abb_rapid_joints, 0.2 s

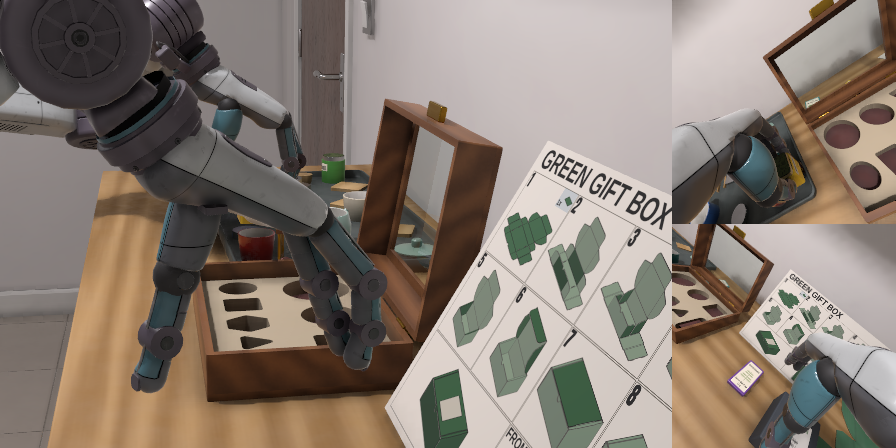R joints 96 93 -51 102 97 -65 -5, 640 -601 164, 0 0 -100, 97 26 0, 119, tips 21 -14 152, 30 130 154, 6 130 155. L joints 106 36 -61 120 49 -105 70, 704 57 128, 0 1 -100, -100 -5 0, 37, tips 21 -28 153, 30 -86 155, 6 -86 154. Torso joints 354. Base. Camera 582 -1235 423, 17 95 -26, 98 -17 1
T_ROB_R: MoveAbsJ [96.1,92.5,-51.3,101.8,96.9,-65.0,-5.3], vmax, fine, tool0;
T_ROB_R: g_MoveTo 119.0;
T_ROB_R: Set_thumb [21.3,-13.5,151.9];
T_ROB_R: Set_index [29.9,129.6,153.6];
T_ROB_R: Set_middle [5.8,130.3,154.5];
T_ROB_L: MoveAbsJ [105.8,35.6,-60.7,119.6,49.1,-104.6,69.6], vmax, fine, tool0;
T_ROB_L: g_MoveTo 37.2;
T_ROB_L: Set_thumb [21.1,-28.4,153.1];
T_ROB_L: Set_index [30.2,-85.6,154.6];
T_ROB_L: Set_middle [6.0,-86.4,154.3];
Set_torso [354.5];
Set_base [0.0,0.0,0.0];

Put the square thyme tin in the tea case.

T_ROB_R: MoveAbsJ [96.0,92.6,-51.5,101.8,97.0,-64.7,-5.3], vmax, fine, tool0;
T_ROB_R: Set_thumb [21.3,-13.4,152.0];
T_ROB_R: Set_middle [5.7,130.2,154.5];
T_ROB_L: MoveAbsJ [109.5,31.9,-65.8,118.5,50.0,-104.0,74.5], vmax, fine, tool0;
T_ROB_L: g_MoveTo 22.7;
T_ROB_L: Set_thumb [22.2,-41.4,150.2];
T_ROB_L: Set_index [29.9,-77.1,152.6];
T_ROB_L: Set_middle [6.1,-82.1,153.2];
Set_torso [356.3];
Set_base [-0.1,0.1,0.0];
